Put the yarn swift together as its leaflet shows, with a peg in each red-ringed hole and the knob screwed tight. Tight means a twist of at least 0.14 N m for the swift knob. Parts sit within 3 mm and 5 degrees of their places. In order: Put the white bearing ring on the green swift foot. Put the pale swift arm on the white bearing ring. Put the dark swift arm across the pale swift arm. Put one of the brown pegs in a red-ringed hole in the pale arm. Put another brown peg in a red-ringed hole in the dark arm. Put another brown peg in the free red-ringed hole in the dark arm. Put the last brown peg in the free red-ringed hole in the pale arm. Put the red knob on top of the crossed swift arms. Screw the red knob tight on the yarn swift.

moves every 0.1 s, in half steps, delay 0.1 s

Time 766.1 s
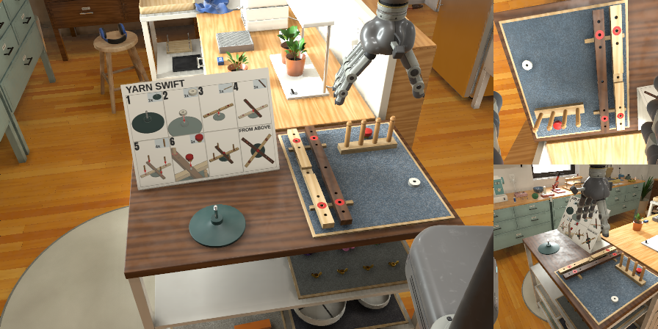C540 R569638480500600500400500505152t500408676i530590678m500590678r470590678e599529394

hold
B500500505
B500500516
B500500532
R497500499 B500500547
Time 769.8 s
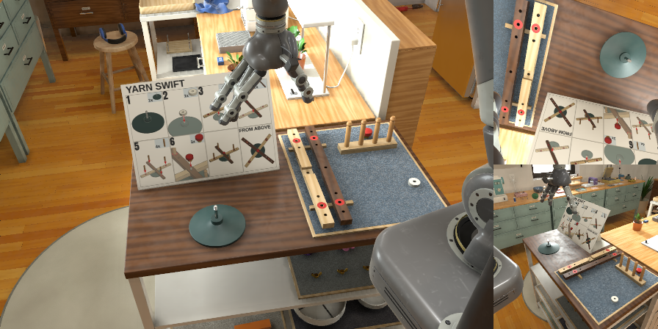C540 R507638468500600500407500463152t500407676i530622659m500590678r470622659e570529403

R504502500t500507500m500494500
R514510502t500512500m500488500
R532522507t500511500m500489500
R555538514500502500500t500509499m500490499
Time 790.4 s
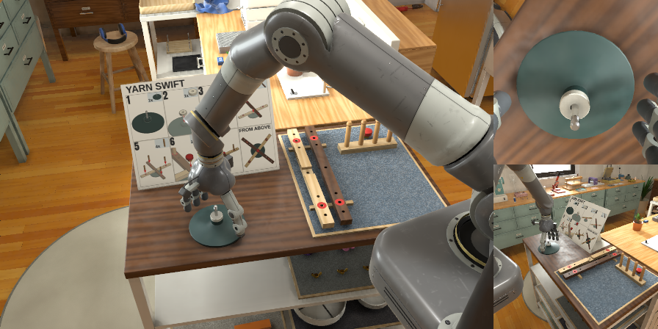C540 R471710455499600499427500568135t500418676i530578678m500577678r470578678e518568408

R544466519502482499500t500507500i500488500m500487500r500488500
R570480531502472499500t500507499i500488500m500488500r500488500
R586488536501466502500t500507499i500488500m500488500r500488500
R596494543501462502500t500508500i500488500m500488500r500488500
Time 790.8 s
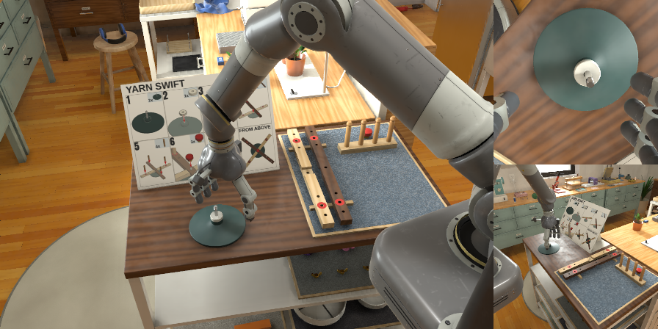C540 R480702459499600500419499558111t500427676i530563678m500562678r470563678e525560410

R599498546501460502500t500509500i500488500m500488500r500488500e557478546
R601500545500460500500t500510500i500488500m500488500r500488500
R601500545500460500500t500511500i500488500m500488500r500488500
R604502546499460503500t500511500i500488500m500488500r500488500
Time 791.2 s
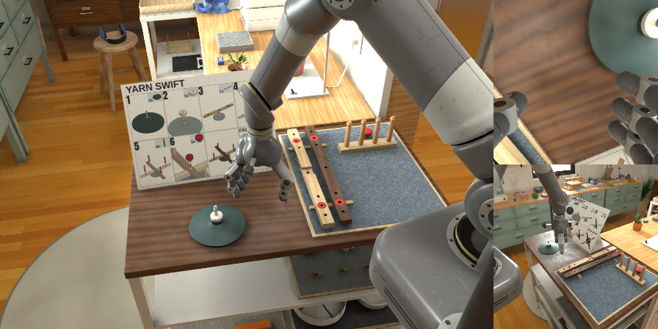C540 R502701469498600501405497530087t500437676i530548678m500547678r470548678e539554420

R605502548499460503500t500511500i500488500m500488500r500488500
R597502545501462502500t500511500i500488500m500489500r500489500
R581502539501466502500t500512500i500495500m500495500r500495500
R563502530500474500500t500512500i500496500m500497500r500496500
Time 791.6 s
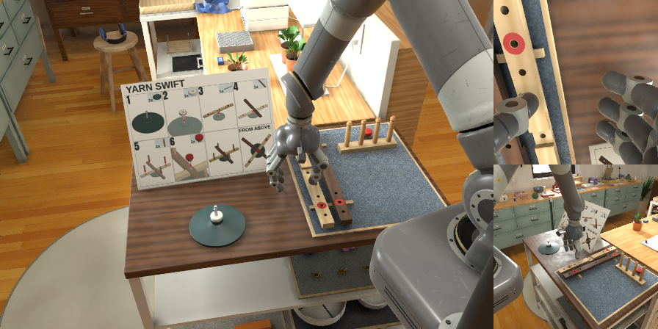C540 R525702479496600500400496499060t500449676i530534678m500533678r470534678e556551431

R544502519498484501500t500512500
R524500508499492503500t500512500
R510500502t500505498i500496499m500496499r500496499
Rt500503500i500499500m500499500r500499500
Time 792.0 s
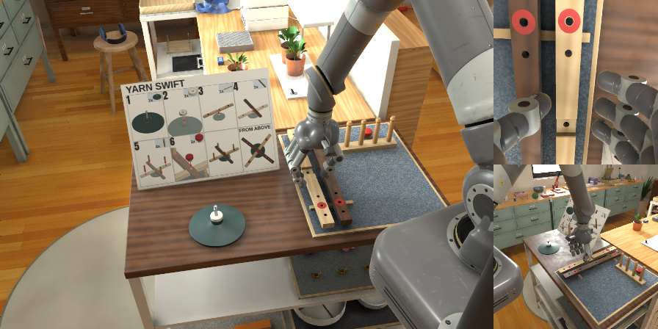C540 R535702484494600499401494485044t500463676i530530678m500530678r470530678e565551435

Rt500505499i500498500m500498500r500498500
Rt500512497i500495499m500495499r500495499
R500510500t500502500i500499500m500499500r500499500
R499530503i500502500m500502500r500503500
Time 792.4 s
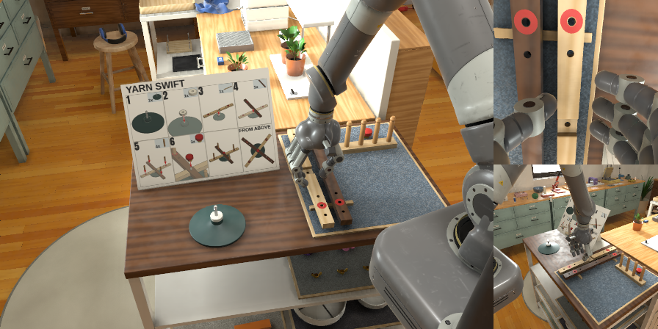C540 R535702484494600499401494485034t500470675i530527678m500527677r470527678e565551435

R499538503m500504501r500504501
R501534502t500498501
R500522500
R496510500
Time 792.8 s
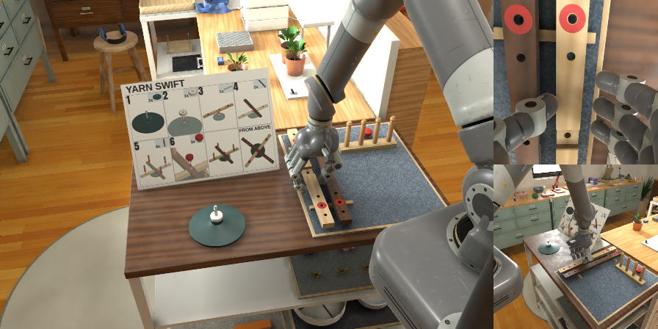C540 R535709484494600499401494485037t500469675i530529678m500529678r470529678e564556439

R496498500
R500490500
R504484498500502500500
R503480501500504500500
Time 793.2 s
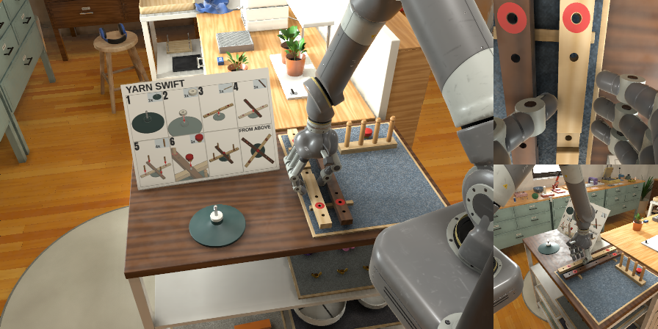C540 R535709484494600499401494485038t500468676i530529678m500529678r470530678e564556439

R501484502
hold
hold
hold
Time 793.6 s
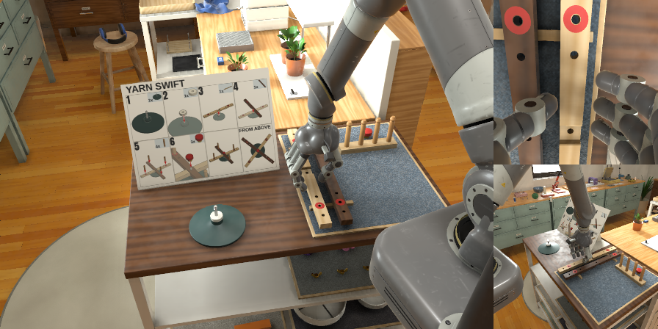C540 R535707484494600499401494487038t500468676i530529678m500529678r470530678e564554438

R500510500
R499518498
R497522499
R497520499
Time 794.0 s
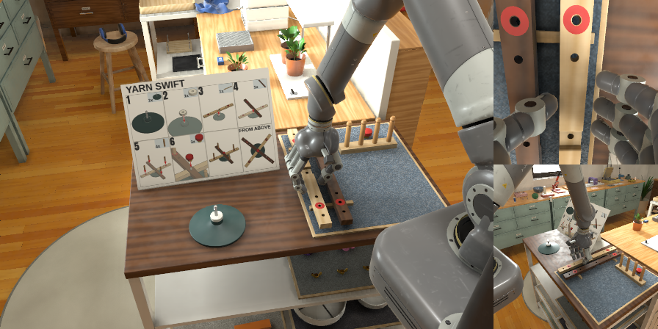C540 R535709484494600499401494487038t500468676i530529678m500529678r470530678e564556439

R495516498
R493512499
hold
hold
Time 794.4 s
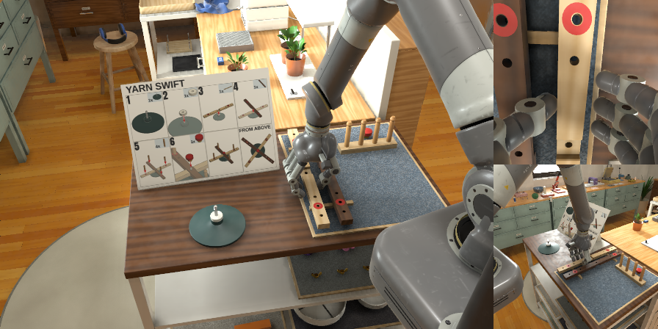C540 R534713484494600499401494487038t500468676i530529678m500529678r470530678e562558441

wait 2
Rt500504500i500497500m500496500r500495500
Rt500511500i500490500m500489500r500489500
Rt500506498i500498499m500497499r500497499
Rt500513495i500495498m500495498r500495498
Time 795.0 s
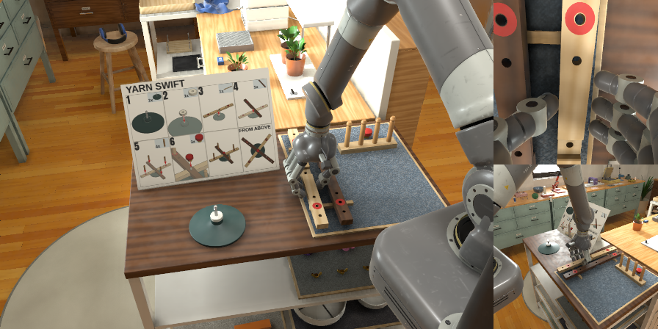C540 R534713484494600499401494487031t500472676i530525678m500525678r470525678e562558441

Rt500520491i500491496m500492496r500492496
Rt500521491i500488496m500489496r500490496
Rt500521492i500486496m500487496r500488496
hold
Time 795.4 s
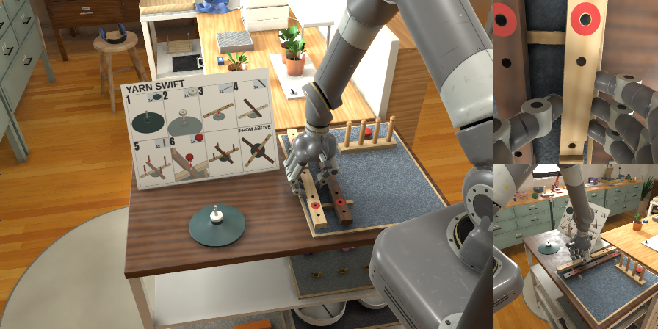C540 R534713484494600499401494487024t500476674i530525677m500524677r470523677e562558441

R500498500
R500490500
R500476500
R500456500e499470474
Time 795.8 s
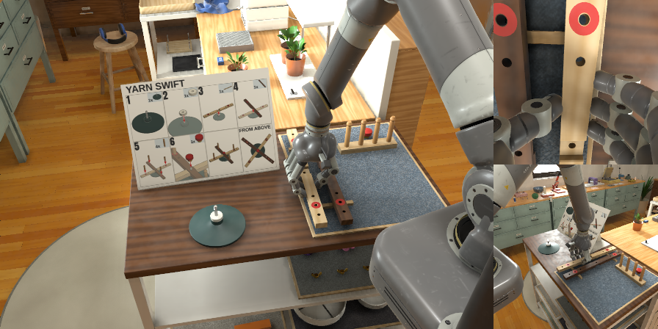C540 R534712484494600499401494487024t500476674i530524677m500523677r470523677e562558440

R500442500e502464466
R498446501e509468472
R500464500e507478481
R500482500e503490492
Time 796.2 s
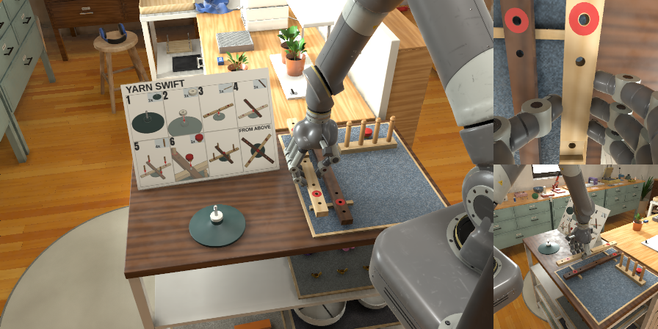C540 R534701484494600499401494487024t500476674i530524677m500523677r470523677e564551434

hold
hold
hold
R495498489502502499500
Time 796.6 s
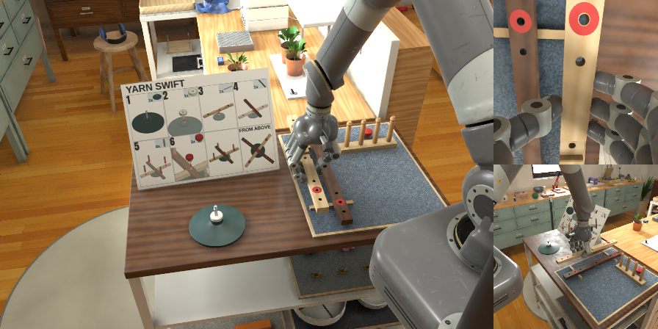C540 R534699484494600499401494487024t500476674i530524677m500523677r470523677e564550433

R486494476502506499500
R469492453501512502500
R452490436501518502500
R436488426500524500500
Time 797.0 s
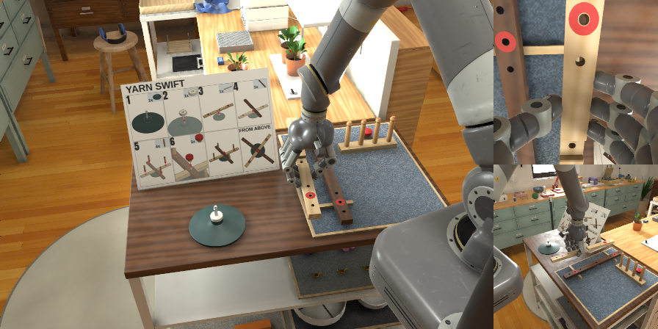C540 R529698476494600499400494494024t500476674i530524677m500523677r470522677e562548430

R422486424502526499500
R413488429500528500500
R408486437500528500500
R404488444500526500500
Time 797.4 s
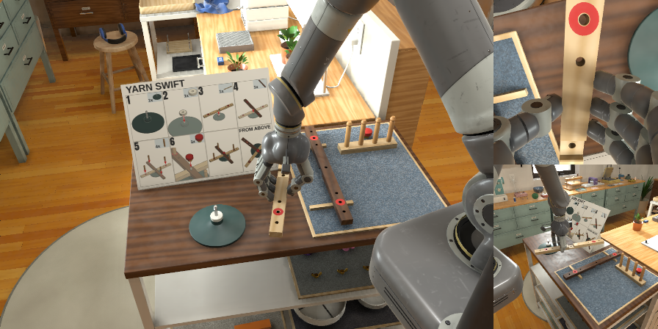C540 R511695460494600501401494515024t500476674i530524677m500523677r470522677e551544418

R400490448501526502500
R397492456501526502500
R392492463503526501500
R393494467502526499500
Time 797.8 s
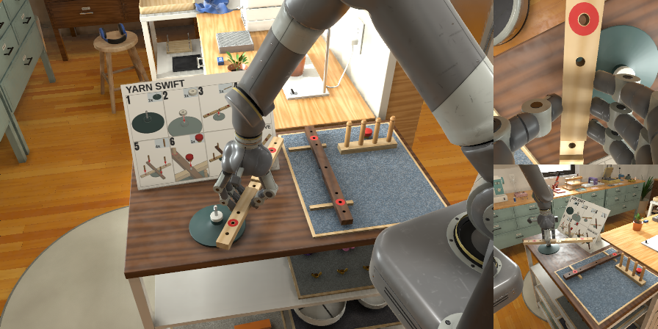C540 R488693450494600503407493535024t500476674i530524677m500523677r470522677e538546407

R398498467501524502500e441532455
R412504473501520502500
R432510477501516502500
R461516488503508501500
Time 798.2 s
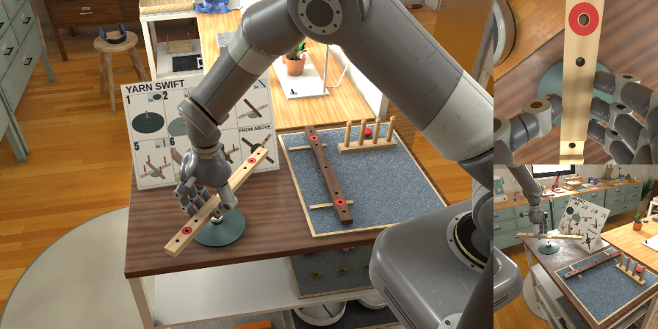C540 R466694443494600504414493551024t500476674i530524677m500523677r470522677e525553397

R486520498503502501500
R498512501
hold
R502498499
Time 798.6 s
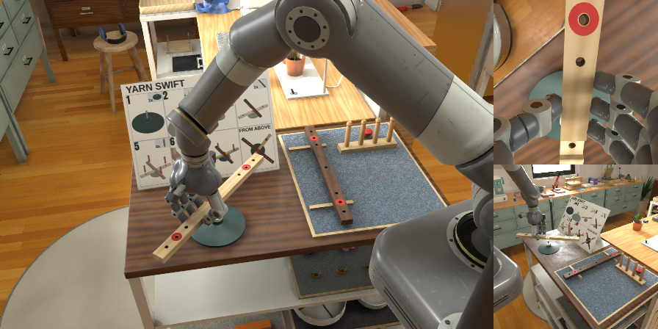C540 R463697442494600505415492553024t500476674i530524677m500523677r470522677e521557396

hold
R500500500500502500500
R501502502
R501504502
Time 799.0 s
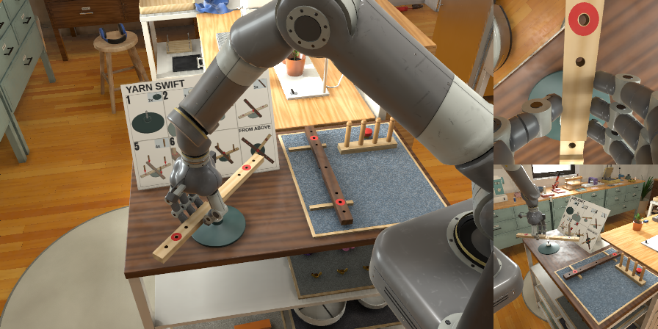C540 R463697442494600505416492553024t500476674i530524677m500523677r470522677e521557396

R501508502
R503512501
R502514499
R500516500
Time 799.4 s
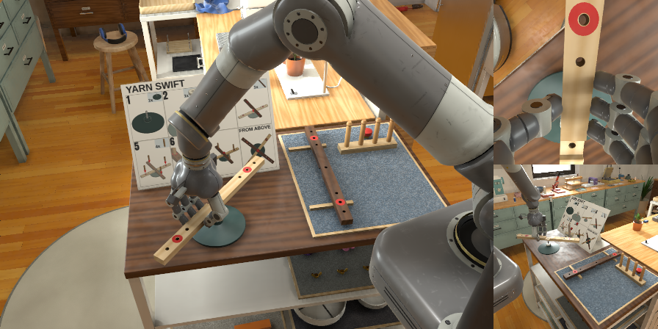C540 R463699442494600505416492553024t500476674i530523677m500523677r470522677e520558397

R499520503
R501524502
R500522500
R500518500
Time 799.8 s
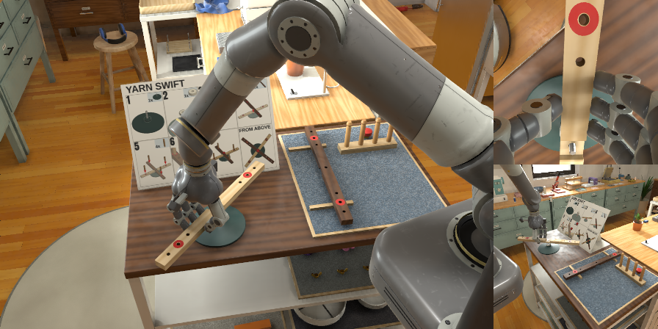C540 R463704442494600505416492554024t500476674i530523677m500523677r470522677e519561398

R502510499
hold
hold
hold
hold
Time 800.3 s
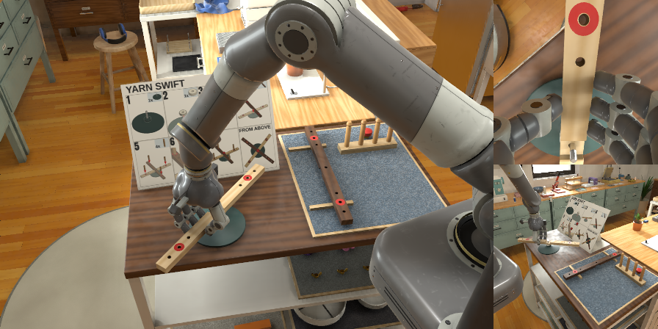C540 R463706442494600505416492553024t500476674i530523677m500523677r470522677e518562399

R500500500t500511496i500494498m500494498r500494498
Rt500501500i500499500m500499500r500499500
Rt500499500i500501500m500501500r500502500
Rt500498500i500503500m500503500r500503500
Rt500497500i500504500m500504500r500504500
Rt500495500i500505500m500506500r500506500
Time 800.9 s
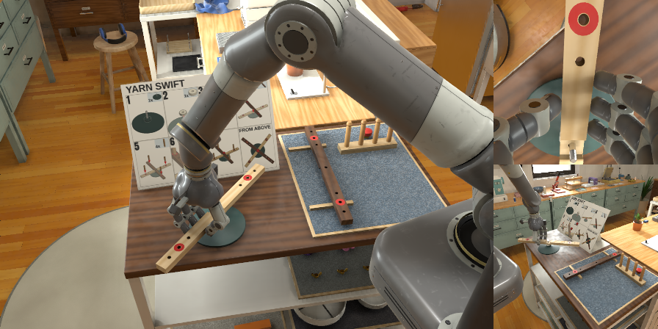C540 R463706442494600505416492553028t500473675i530526677m500525677r470525677e518562399

Rt500494500
Rt500495501i500503501r500504501
Ri500502501m500502501
hold
